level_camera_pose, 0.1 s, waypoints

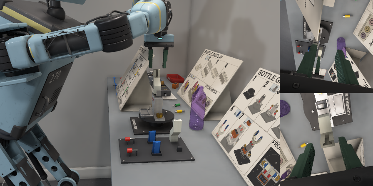R 76 180 1034, 0 100 1, -99 0 -12, 44. L 85 61 1235, 4 93 -37, 100 0 10, 33. Base. Camera 425, 1 28 96, 100 -3 0
R519545508500600501401500488044 L521515559504593463600500510033 B500500500

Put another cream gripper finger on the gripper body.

R521542501500600500401500488045
